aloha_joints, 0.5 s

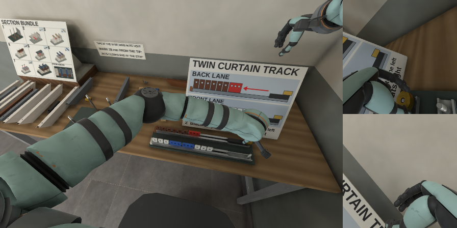R joints 95 71 -67 97 91 -76 69, 605 -232 339, 21 2 -98, 97 9 21, 26, tips 13 20 105, 18 58 106, 4 59 105. L joints 88 0 -84 71 68 -63 74, 431 -231 51, -1 0 -100, -71 70 1, 10, tips 5 -21 106, 25 -51 105, 6 -37 59. Torso joints 268. Base. Head 12 46. Camera 122 14 549, 61 14 -78, 20 -98 -2
[1.540, 0.002, -1.472, 1.231, 1.184, -1.096, 1.290, 0.13, 0.005, -0.021, 0.106, 0.025, -0.051, 0.105, 0.006, -0.037, 0.059, 1.656, 1.248, -1.173, 1.691, 1.595, -1.322, 1.203, 0.32, 0.013, 0.020, 0.105, 0.018, 0.058, 0.106, 0.004, 0.059, 0.105, 0.268, 0.000, 0.000, 0.000, 0.201, 0.800]

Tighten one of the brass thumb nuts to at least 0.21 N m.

[1.539, 0.004, -1.473, 1.232, 1.180, -1.094, 1.287, 0.27, 0.011, -0.015, 0.104, 0.015, -0.062, 0.105, 0.006, -0.037, 0.059, 1.656, 1.251, -1.173, 1.696, 1.596, -1.323, 1.206, 0.32, 0.013, 0.020, 0.105, 0.018, 0.058, 0.106, 0.004, 0.059, 0.105, 0.268, 0.000, 0.000, 0.000, 0.204, 0.799]
